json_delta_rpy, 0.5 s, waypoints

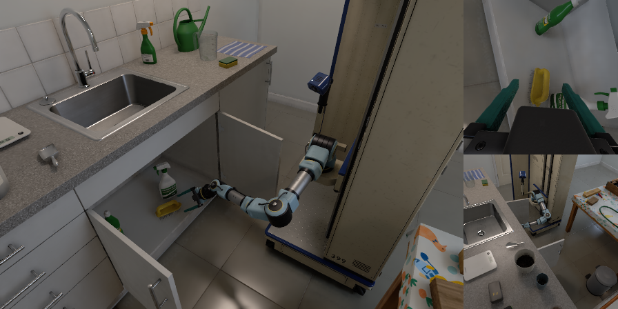R 582 -695 357, 36 -74 -58, -30 -67 68, 78. Camera 1297 88 1502, -66 -43 -62, -54 84 -1

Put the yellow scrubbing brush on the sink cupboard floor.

{"arm": {"position": {"x": 7.3, "y": 26.0, "z": 12.0}, "rotation": {"roll": 0.0, "pitch": 0.2, "yaw": 0.2}}}
